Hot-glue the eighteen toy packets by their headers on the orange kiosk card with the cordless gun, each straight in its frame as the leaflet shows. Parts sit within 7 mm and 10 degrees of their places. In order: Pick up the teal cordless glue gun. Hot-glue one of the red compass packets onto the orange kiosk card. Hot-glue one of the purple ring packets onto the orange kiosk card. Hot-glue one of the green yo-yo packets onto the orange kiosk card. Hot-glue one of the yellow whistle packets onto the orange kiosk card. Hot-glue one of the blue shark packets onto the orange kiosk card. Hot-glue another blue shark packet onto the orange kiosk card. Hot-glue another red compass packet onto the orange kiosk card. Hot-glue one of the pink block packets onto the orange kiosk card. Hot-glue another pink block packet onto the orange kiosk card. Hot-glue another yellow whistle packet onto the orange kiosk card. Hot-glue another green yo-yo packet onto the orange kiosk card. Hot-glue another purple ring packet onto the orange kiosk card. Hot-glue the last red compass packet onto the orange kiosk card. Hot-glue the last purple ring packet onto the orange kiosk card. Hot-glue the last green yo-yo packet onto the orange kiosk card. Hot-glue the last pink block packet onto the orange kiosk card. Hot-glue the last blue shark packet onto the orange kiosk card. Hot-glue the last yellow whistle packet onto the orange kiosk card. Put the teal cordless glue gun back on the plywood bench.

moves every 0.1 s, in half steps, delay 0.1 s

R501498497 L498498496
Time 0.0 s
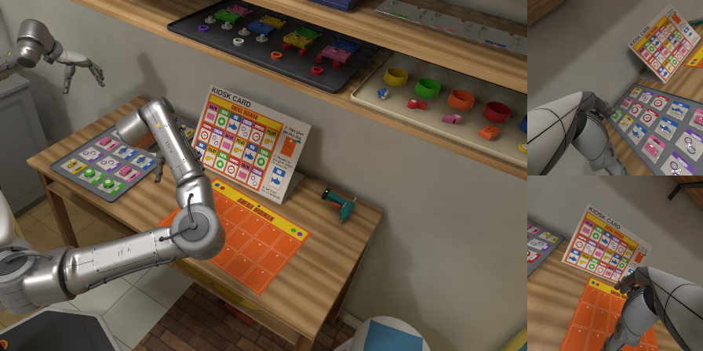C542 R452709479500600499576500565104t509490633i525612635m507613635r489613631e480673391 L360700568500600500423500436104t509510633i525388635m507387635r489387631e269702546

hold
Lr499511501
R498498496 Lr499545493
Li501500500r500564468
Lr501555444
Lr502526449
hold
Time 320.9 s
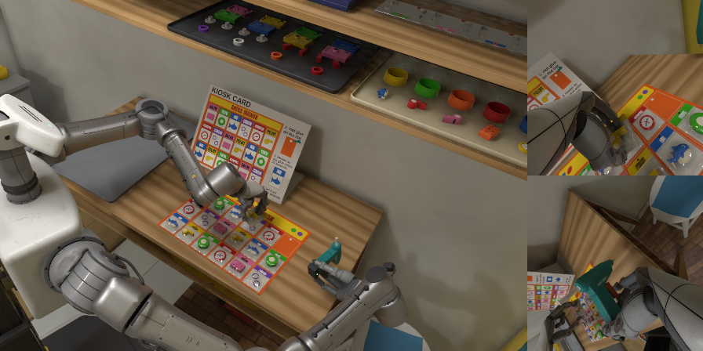C542 R559733418418499558522592533045t514522637i529605637m509562627r488564626e516715336 L516744470500600500427500432041t514478634i525421636m507421635r489454560e430691513

L597504444501478497500t500485497e568500365
L587524451501480497500t500485497e555488365
L571544464501482497500t500485497e545486367
L543552483t500485497e526496409
L516550496t500485497e511508454
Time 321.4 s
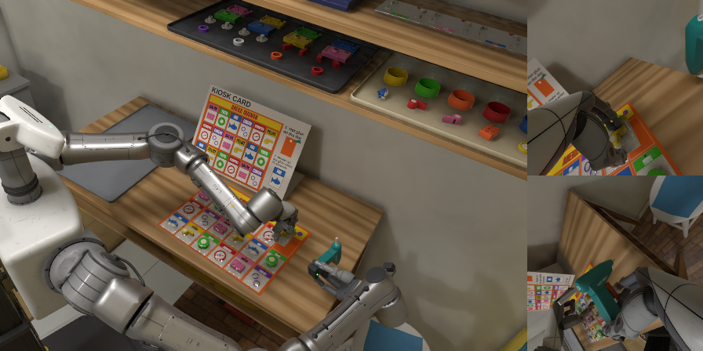C542 R559733418418499558522592533045t514522637i529605637m509562627r488564626e516715335 L539749457498600501442499419041t514478634i525421636m507421635r489454560e445689480

L500532504500500496500t500485497e502506486
L496512504t500485497e503504492
Lt500485497e500506496
Lt500485497
Lt500485497
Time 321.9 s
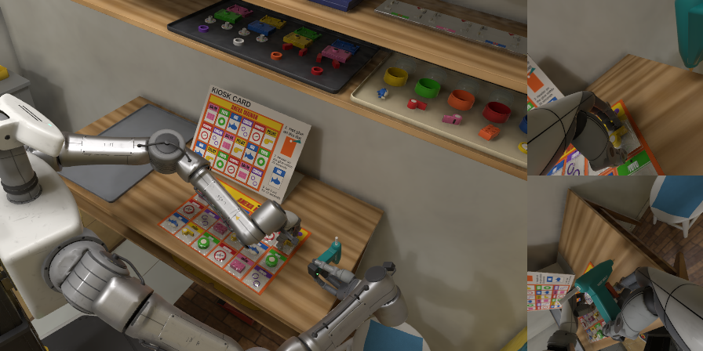C542 R559733418418499558522592533045t514522637i529605637m509562627r488564626e516715336 L541757456500600501443501418041t514478634i525421636m507421635r489454560e446689475

Lt500485497
L496496502t500485497
L495496503t500485497
R495494503 L494496505t500485497
Lt500485497
Lt500485497
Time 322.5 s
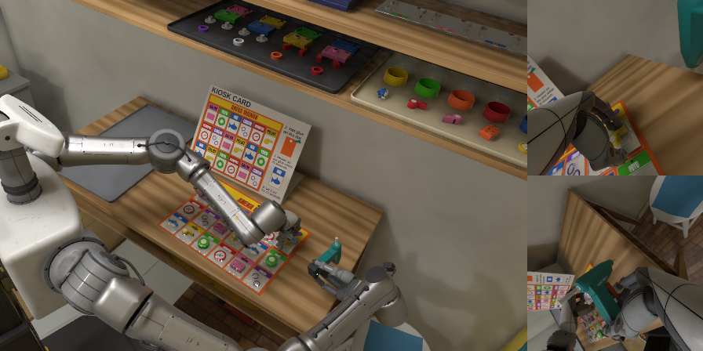C542 R559733418418499558522592533045t514522637i529605637m509562627r488564626e516715336 L541756456500600501443501418041t514478634i525421636m507421635r489454560e446689476

Lt500485497
Lt500485497
L496500500t499485497
L496504500500498500500t499485497
L496510500t499485497
L497510499t499485497
L496508497t499485497
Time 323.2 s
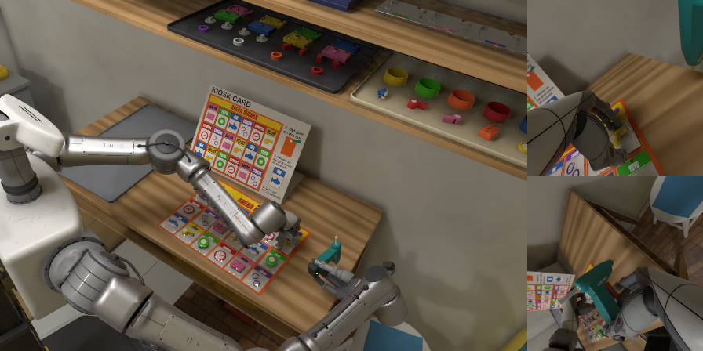C542 R559733418418499558522592533045t514522637i529605637m509562627r488564626e516715336 L541758457500600501443501418041t514478634i525421636m507421635r489454560e446690476

L495506498t499485497
L496504500t499485497
L496502502t499485497
Lt499485497
Lt499485497
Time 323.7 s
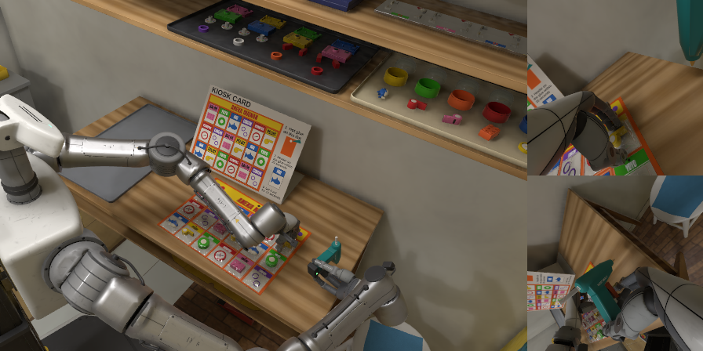C542 R559733418418499558522592533045t514522637i529605637m509562627r488564626e516715336 L541760456500600501443501418041t514479634i525421635m507421635r489454560e446691475

Lt499485497
Lt499491498i500505499m500504499
L496500500t500498500i500501500m500501500
Lt500501500i500499500m500499500
hold
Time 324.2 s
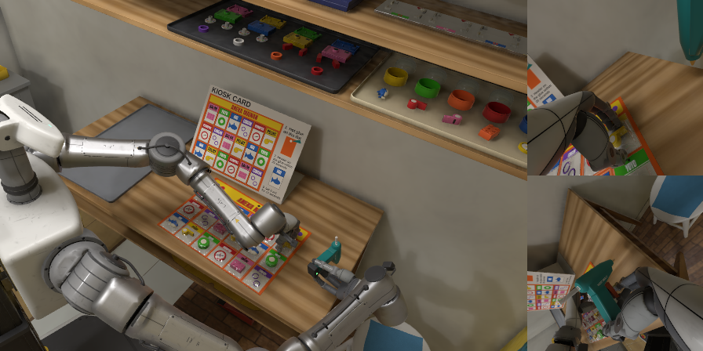C542 R559733418418499558522592533045t514522637i529605637m509562627r488564626e516715336 L541760456500600501443501418043t514480634i526421636m507420636r489454560e446691475

L496498500i500499500m500499500
L496496500t500501500i500499500m500499500
L495488498t499504500i500495500m500496500
L495474498t499505500i500495500m500495500r500502504
L494454501t500503500r500501506
L492430506r500500507e501448506
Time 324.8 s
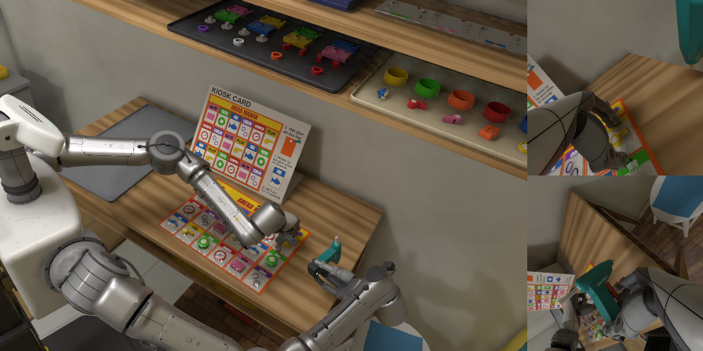C542 R559733418418499558522592533045t514522637i529605637m509562627r488564626e516715336 L541757456500600501443501418053t513484634i526415636m507415636r489455562e446690476

L481418516r500501506e496426520
L459420534r500501505e483430556
R496496500 L438438554r500502504e467456590
L422462571e458470604
L415482576e449478604
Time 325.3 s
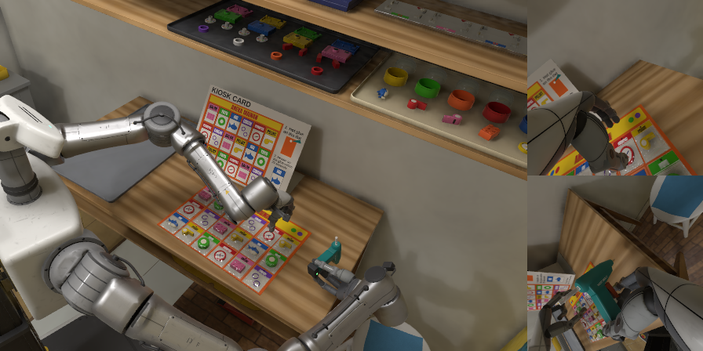C542 R559733418418499558522592533045t514522637i529605637m509562627r488564626e516715336 L532740464501600501443501418054t513485634i526414636m507414636r489457571e443675489

L411490576e443482600
L408490575e440484593
L411488576e436484586
L411490576e431486582
L411490576e427488577
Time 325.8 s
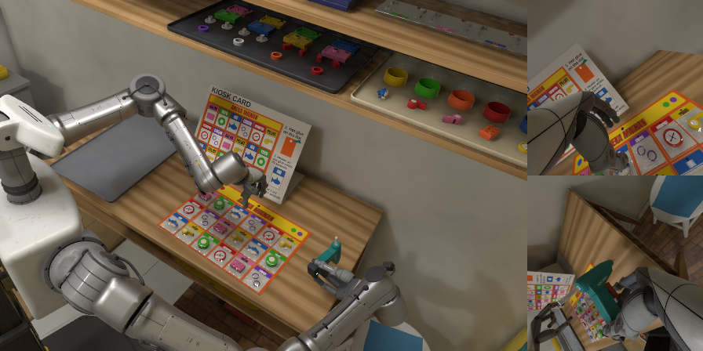C542 R559733418418499558522592533045t514522637i529605637m509562627r488564626e516715335 L510737484501600501443501418054t513485634i526414636m507414636r489457571e427669515

L408492575e422490573
L411492576e416490569
L414490577e413492564
L410492579e407494560
L407494578e404490553
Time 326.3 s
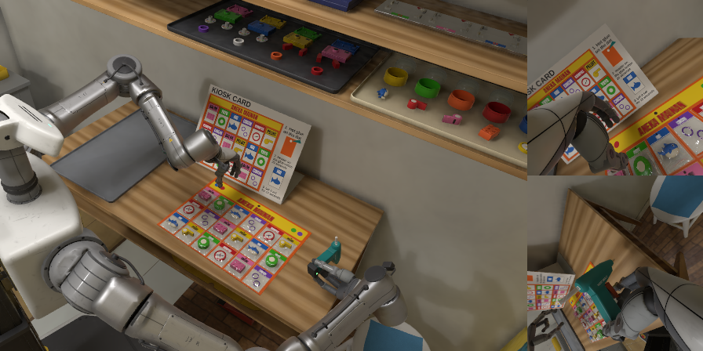C542 R559733418418499558522592533045t514522637i529605637m509562627r488564626e516715336 L489735503501600501443501418054t513485634i526414636m507414636r489457571e406666534

L409494577
L410494575
L413490575
L414488575e393488527
L417488571
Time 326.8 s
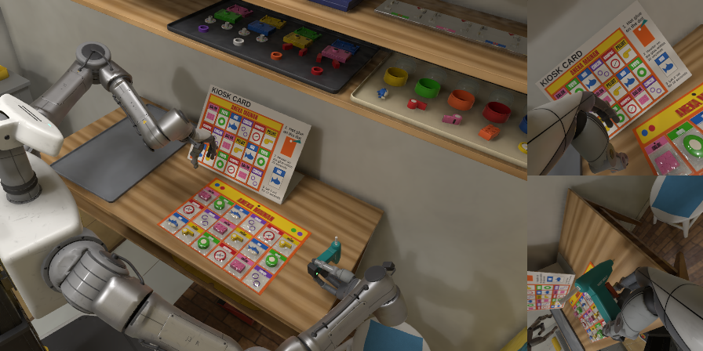C542 R559733418418499558522592533045t514522637i529605637m509562627r488564626e516715336 L467733523501600501443501418054t513485634i526414636m507414636r489457571e379664547

L426488562
L441492548
L460494531
L479498517
hold
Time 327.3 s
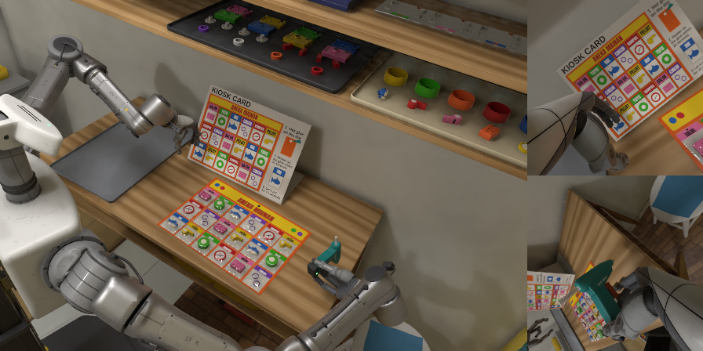C542 R559733418418499558522592533045t514522637i529605637m509562627r488564626e516715336 L452731536500600501443501418054t513485634i526414636m507414636r489457571e357662551

hold
hold
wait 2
L496500497
hold
hold
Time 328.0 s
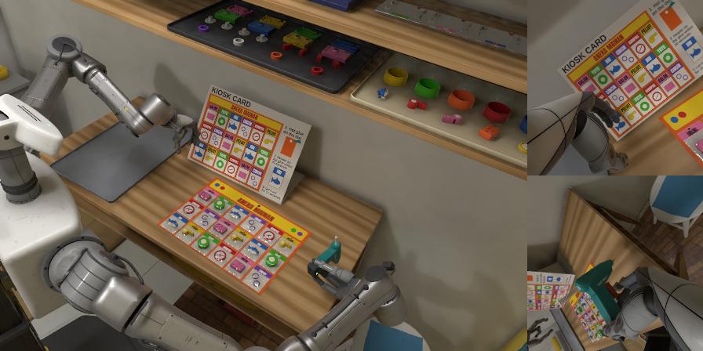C542 R559733418418499558522592533045t514522637i529605637m509562627r488564626e516715336 L452731536500600501443501418054t513485634i526414636m507414636r489457571e357662551

hold
R500494513495498494500
R505492527487494488500
R508488543480490483500
R511484553474488480500 L498500501
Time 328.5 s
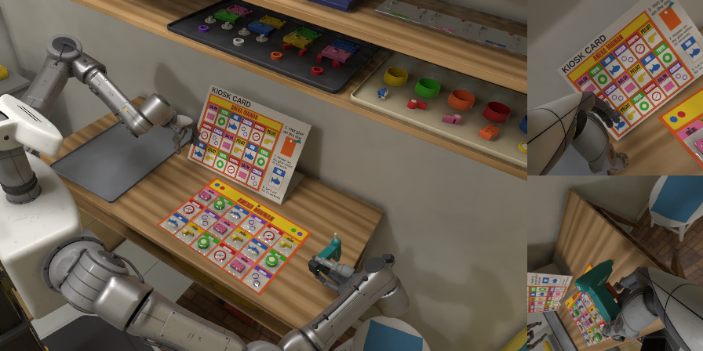C542 R560733421417506555525593528045t514522637i529605637m509562627r488564626e517714339 L452731536500600501443501418054t513485634i526414636m507414636r489457571e357662551

R510482560472488476500
R509480563472486471500
R509480563474486471500
R510480564476486470500
R511482566475486468500e513458588
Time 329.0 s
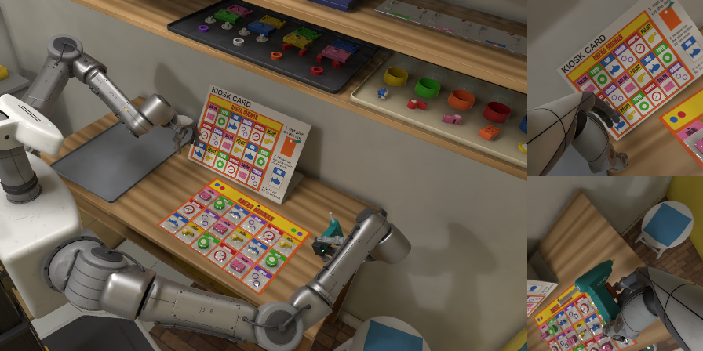C542 R564731436416535541543590510045t514522637i529605637m509562627r488564626e524705357 L452732536500600501443501418054t513485634i526414636m507414636r489457571e357662551

R511482566477486467500e510448582
R510482564478486466500e507448580
R508484565480486465500
R507486563482486464500
R507490563484486463500
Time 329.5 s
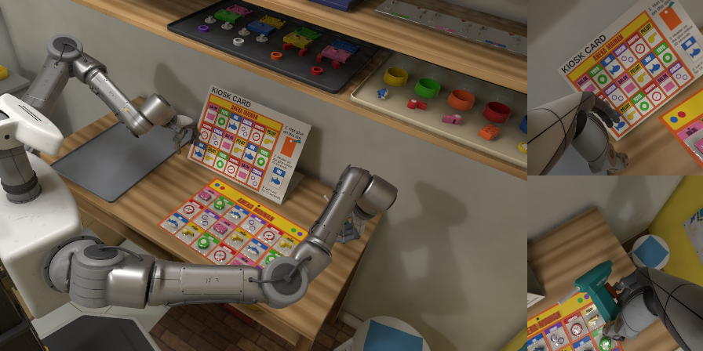C542 R568728452426564520565576500045t514523637i529605637m509562628r488564626e526694376 L452732536500600501443501418054t513485634i526414636m507414636r489457571e357662551

R507492563486486462500
R506494564486486462500
R506498564487486462500
R507500563489486461500
R507506563492486462500
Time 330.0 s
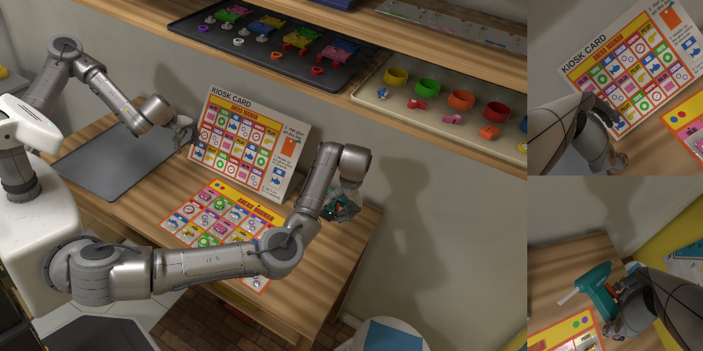C542 R572728467448586502586552500045t514523637i529605637m509562628r488564626e524689392 L452732536500600501443501418054t513485634i526414636m507414636r489457571e357662551

R506512560494486461500
R505518558495486460500
R505526554497486459500
R501536547498486461500
R500546540499486462500
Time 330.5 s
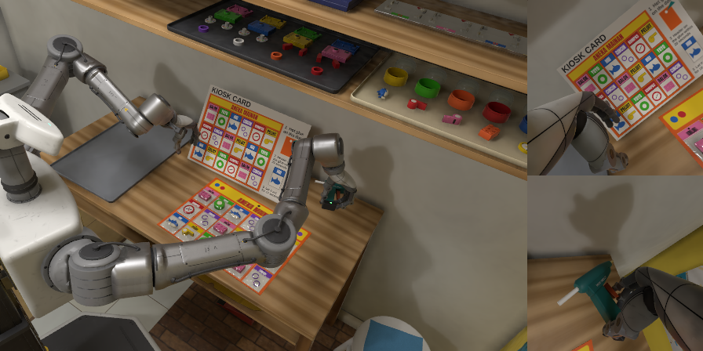C542 R575733482480598492597520509045t514523637i529605637m509562628r488564626e521691403 L452732536500600501443501418054t513485634i526414636m507414636r489457571e357662551

R500552536502488468500
R500558531503490476500
R500562518502494486500
R500564504502498495500
R501558497
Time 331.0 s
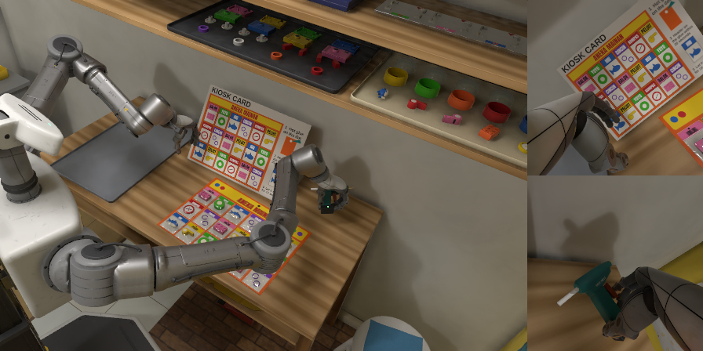C542 R577748489502599490599500517045t514523637i529605637m509562628r488564626e519700405 L452732536500600501443501418054t513485634i526414636m507414636r489457571e357662551

R498552496
R499538498
R498528496
R498516496
R498508496
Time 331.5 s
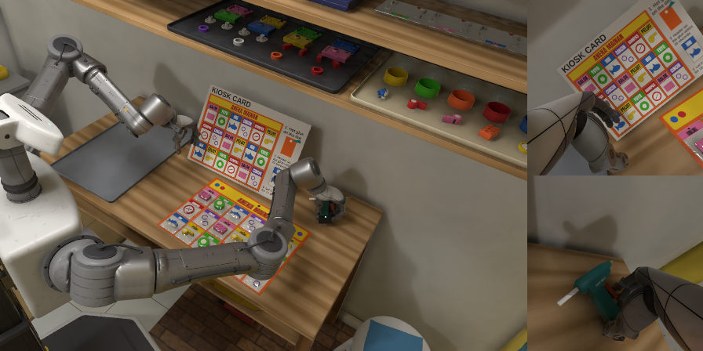C542 R577759489502600491599500517045t514523637i529605637m509562628r488564626e517707405 L452732536500600501443501418054t513485634i526414636m507414636r489457571e357662551

hold
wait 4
R500498496
hold
hold
hold
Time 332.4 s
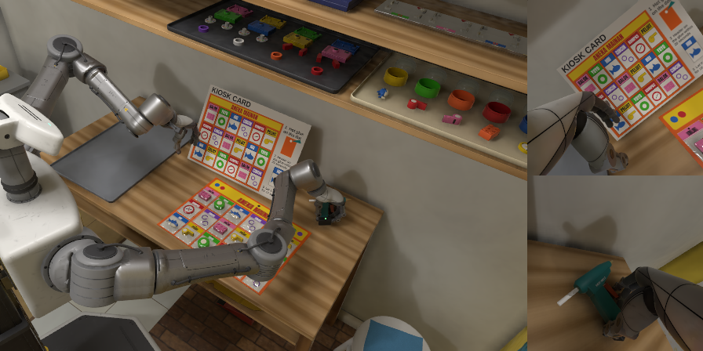C542 R578760489502600491599500517045t514523637i529605637m509562628r488564626e517708405 L452732536500600501443501418054t513485634i526414636m507414636r489457571e357662551

Rt502509499i500503499m498492496r500492496
Rt500501500i500501500m500499500r500499500
R497494499t500500499i500499500m500501500r500501500
Rt500501500i500499500r500502501
R497494499t500501500i500501500m501502500r500501500
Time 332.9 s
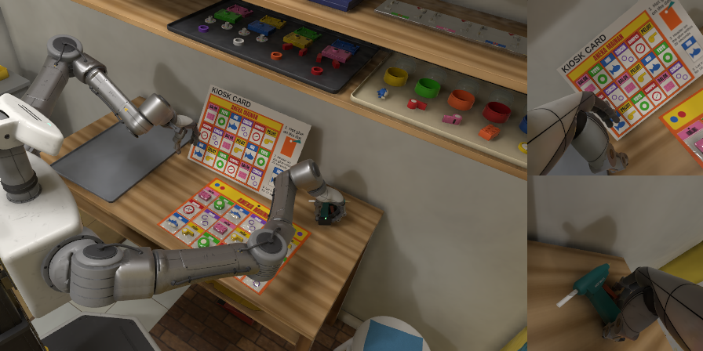C542 R578760489502600491599500517048t513520637i529604637m509562628r488565626e517708405 L452732536500600501443501418054t513485634i526414636m507414636r489457571e357662551

R498494496t500501500i500501500m501502500
Rt500497499i499501500m501506501r500505500
R498494496t500496498i497503499m502517505r500512503
R499486498t499493497i497505499m500520506r501522504
R499474498t499490498i497506498m498522505r500520503
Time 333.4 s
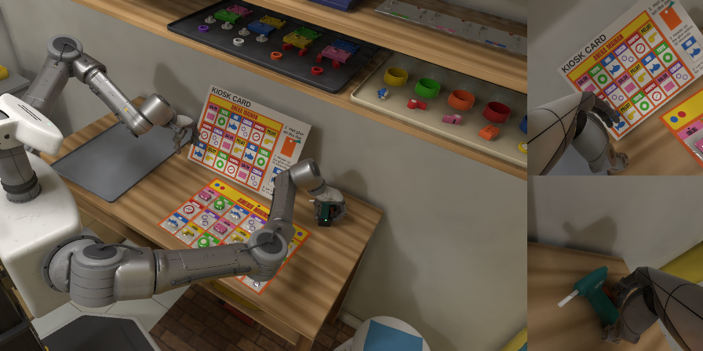C542 R577759489502600491599500517057t513517635i528606637m511574631r488574628e517708405 L452732536500600501443501418054t513485634i526414636m507414636r489457571e357662551

R499452498t498486499m498518503r500520502
R498432496t498486499i498503499m497517501r500516501
R496416497t498488500m498515501r500515501e506456508
R497410499t499492500m498511500e505452513
R498410501e502452517
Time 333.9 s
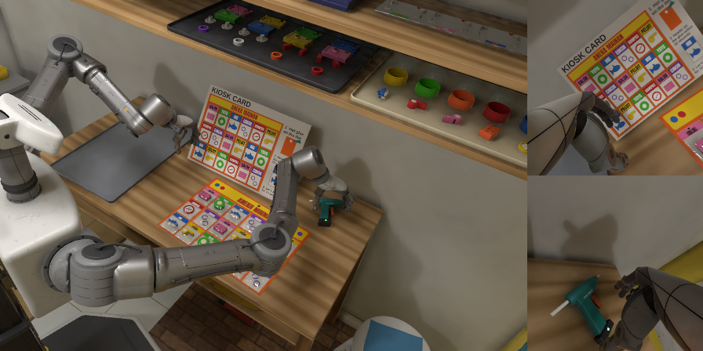C542 R577744489502600491599499517094t510498634i525612635m507603635r489604632e519702404 L452732536500600501443501418054t513485634i526414636m507414636r489457571e357662551

R497422499e500458513
R496444497
R498464496
R499482498
hold
